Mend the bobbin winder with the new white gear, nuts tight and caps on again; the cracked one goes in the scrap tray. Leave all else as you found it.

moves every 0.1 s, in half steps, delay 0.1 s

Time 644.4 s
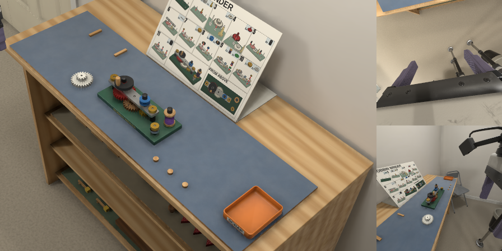C546 R380747562500600500572500431110e313729516

hold
B505500500
B516500500
B532500500
B546500500
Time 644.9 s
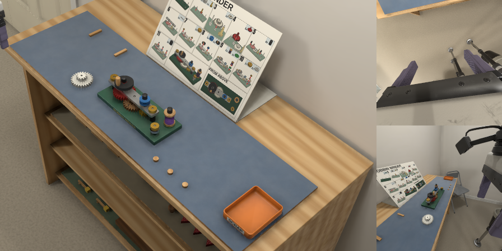C546 R382746564500600500572500431110e315729518

B555500500
B558500499
B555500499
B547500500
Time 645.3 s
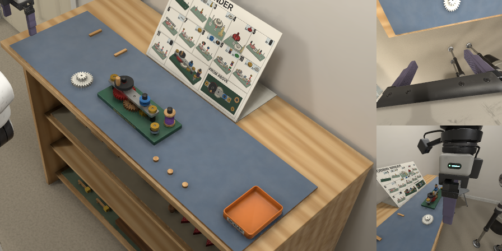C546 R399747581500600500572500431110e330729533

B535500500
B519500500
hold
hold
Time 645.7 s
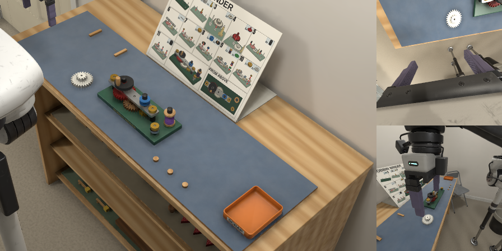C546 R408747591500600500572500431110e341729545

hold
hold
hold
hold
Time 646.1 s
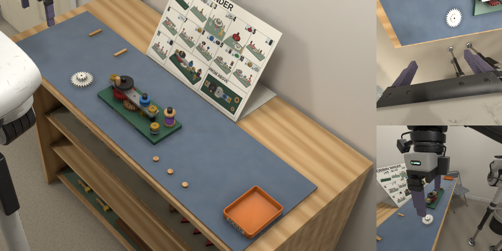C546 R407747590500600500572500431110e341729544

hold
R518506494500500500492e503482497
R537510486500500500479e505464494
R550514479e509448492
R557518477500500500465e516456500
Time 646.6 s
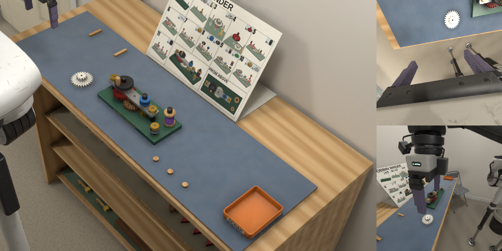C546 R411748589500600500572500431110e341725544

R566522476
R574522475500500500472
R575524474
R573524474500500497487
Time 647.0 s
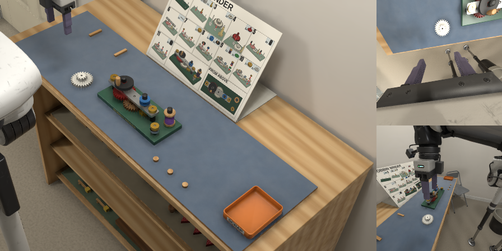C546 R425752584499600500572500431061e347719547

R569524476e537492530
R563522479500500500492
R555520480
R544518481
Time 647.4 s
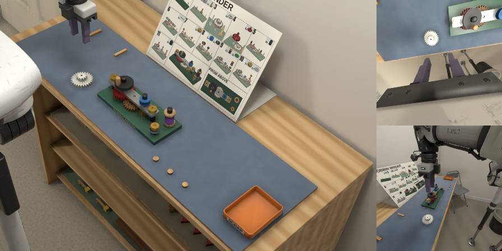C546 R440757579500600500573500431040e355717554

R524510489
hold
hold
hold
hold
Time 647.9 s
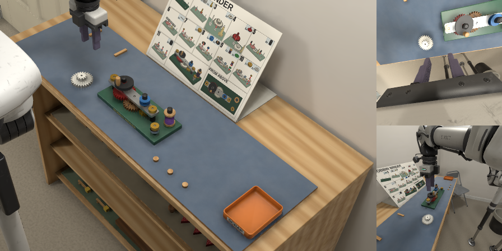C546 R446760577500600500572500431040e359717557

R514510496500500500503
R530518491500500500496
R541526487
R545530483500500500494
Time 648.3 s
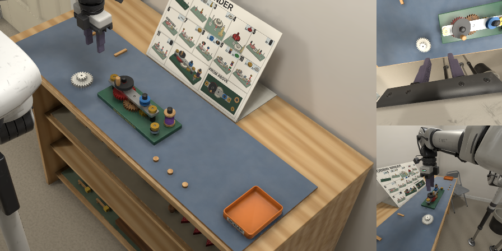C546 R450762575500600500572500431040e361717559

R549534481500500500504
R553536479
R553538479
R549536481501500498496
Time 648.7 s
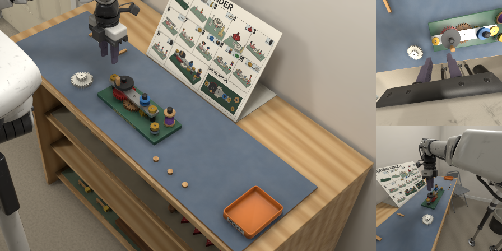C546 R461770571499600500573500431034e370719564

R541530484
R533522485
R518512491
hold
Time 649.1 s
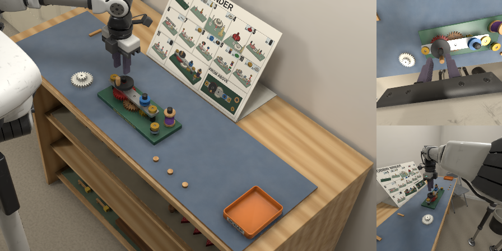C546 R469775568500600500572501431030e378720568

hold
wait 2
R500506500498500499503
R500514500
R500522500
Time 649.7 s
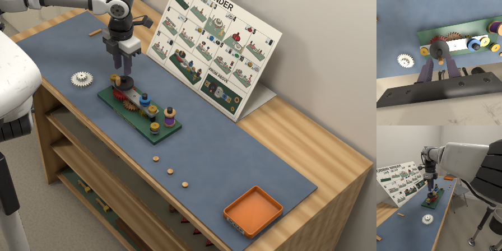C546 R469776568500600500573500431030e378721568

R500526500500500500497
R498528499
R501526498502500501493
R503524500
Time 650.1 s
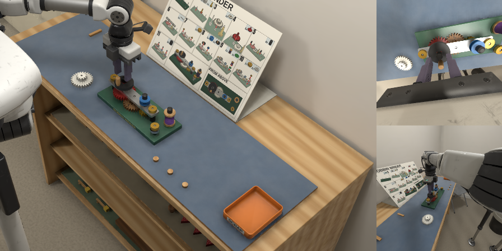C546 R469782568500600500573500431033e378723569

R503522500
hold
R500504500
hold
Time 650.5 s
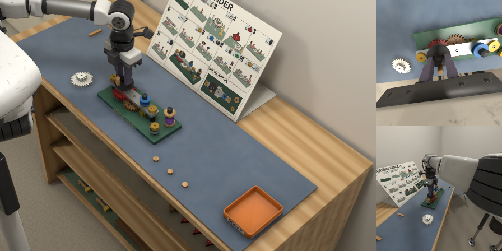C546 R469785568500600500573500431026e379725569

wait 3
R500500503500500500494
R499500504
R500500503500500500492
R502500501500500500492
R500500500
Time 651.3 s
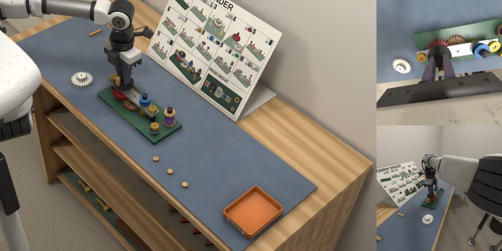C546 R469785568500600500573500431018e379725569

R499500502500500500494
hold
R499500502500500500494
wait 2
R499498502
R499496502
R500494503
R500490503
R500488500
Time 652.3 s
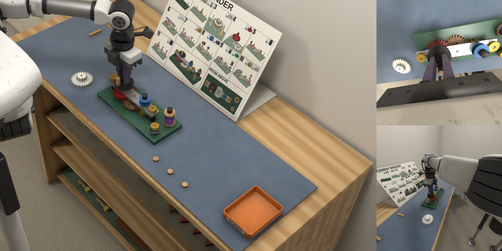C546 R469785568500600500573500431015e379725569

R499490502e498488496
R499490502
R500488503
R500486500
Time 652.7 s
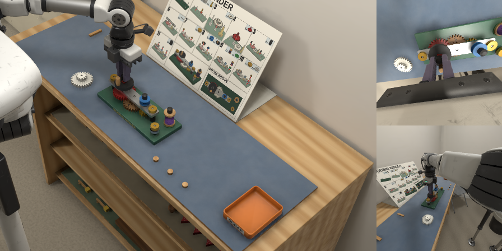C546 R469783568500600500573500431015e379723569

R500482500
R500480500
R501480498
R501486498
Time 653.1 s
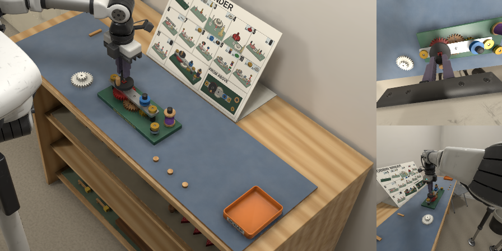C546 R469779569500600500572500431015e379722568

hold
hold
hold
R492492491
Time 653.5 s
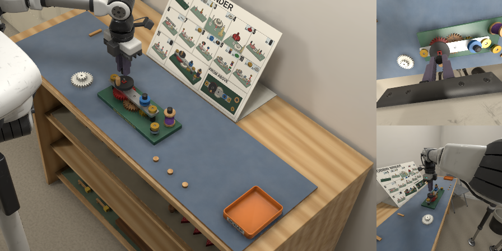C546 R469778568500600500573500431015e379721568

R484484482
R474486471
R466494462
R458500453
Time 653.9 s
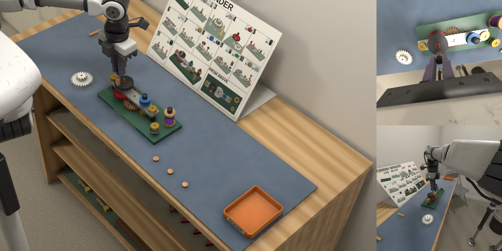C546 R465775564500600500573500431015e376720567

R454506449
R455520448
R462534451
R474550469
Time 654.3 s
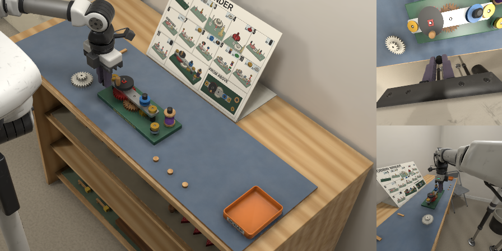C546 R456778553500600501573500431015e367720563

R484560485
R491562495
R496556499
R498550499
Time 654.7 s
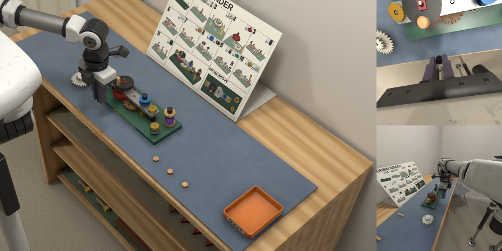C546 R453790550500600500573500431015e364725562

R500544500
R500540500
R500536500
R501530498
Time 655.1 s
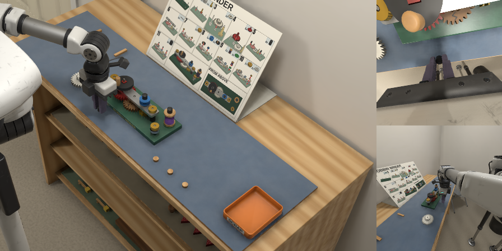C546 R453800550500600500573500431015e364730564

R501524498
R500514500
R500506500
hold
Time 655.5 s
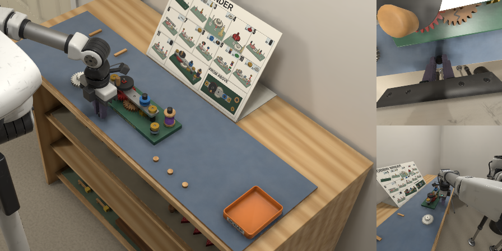C546 R453804550500600500573500431015e365733565

hold
R500502500
R500506500
R500508500
R502506501
